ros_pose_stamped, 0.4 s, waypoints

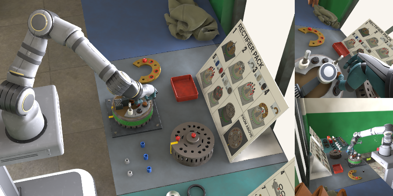R 492 -25 92, -2 10 -99, 96 27 0, 12, tips 14 22 90, 14 56 91, 5 37 62. Base. Camera 315 -1001 1279, 12 64 -76, 98 -21 -2
pose: {position: {x: 0.4916, y: -0.0251, z: 0.0916}, orientation: {x: -0.603, y: -0.796, z: -0.034, w: 0.041}}
gripper: {position: 0.0117}
thumb: {thumb_x: 0.0141, thumb_y: 0.0223, thumb_z: 0.0902}
index: {index_x: 0.0145, index_y: 0.0563, index_z: 0.0914}
middle: {middle_x: 0.0052, middle_y: 0.0369, middle_z: 0.0619}
base: {forward: 0.0000, left: 0.0000, turn_left: 0.000}

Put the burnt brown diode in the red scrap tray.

pose: {position: {x: 0.4906, y: -0.0254, z: 0.0648}, orientation: {x: -0.603, y: -0.796, z: -0.034, w: 0.041}}
thumb: {thumb_x: 0.0140, thumb_y: 0.0222, thumb_z: 0.0903}
index: {index_x: 0.0145, index_y: 0.0564, index_z: 0.0913}
middle: {middle_x: 0.0051, middle_y: 0.0370, middle_z: 0.0623}
